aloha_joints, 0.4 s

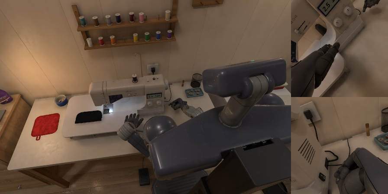R joints 4 -8 -28 99 -13 -29 77, 481 7 796, 40 72 -57, 88 -48 1, 0, tips 21 44 80, 17 47 124, 6 43 74, -10 40 66, -22 39 60. L joints 46 -5 2 135 34 -107 -51, 302 298 865, 2 5 -100, -95 32 0, 29, tips 56 -104 74, 27 -143 96, 4 -153 102, -18 -145 98, -40 -123 85. Torso joints 543. Base. Camera -180 307 1749, 63 -12 -77, -22 -97 -4
[0.805, -0.090, 0.037, 2.351, 0.601, -1.869, -0.886, 0.30, 0.056, -0.104, 0.074, 0.027, -0.143, 0.096, 0.004, -0.153, 0.102, -0.018, -0.145, 0.098, -0.040, -0.123, 0.085, 0.067, -0.140, -0.489, 1.735, -0.226, -0.510, 1.342, 0.00, 0.021, 0.044, 0.080, 0.017, 0.047, 0.124, 0.006, 0.043, 0.074, -0.010, 0.040, 0.066, -0.022, 0.039, 0.060, 0.543, 0.000, 0.000, 0.000]

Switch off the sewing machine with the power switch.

[0.806, -0.091, 0.038, 2.352, 0.602, -1.869, -0.886, 0.30, 0.056, -0.104, 0.074, 0.027, -0.144, 0.097, 0.005, -0.153, 0.102, -0.018, -0.145, 0.098, -0.040, -0.122, 0.085, 0.070, -0.121, -0.533, 1.691, -0.283, -0.478, 1.449, 0.00, 0.021, 0.044, 0.080, 0.017, 0.048, 0.124, 0.007, 0.044, 0.074, -0.010, 0.040, 0.066, -0.022, 0.039, 0.060, 0.543, 0.000, 0.000, 0.000]
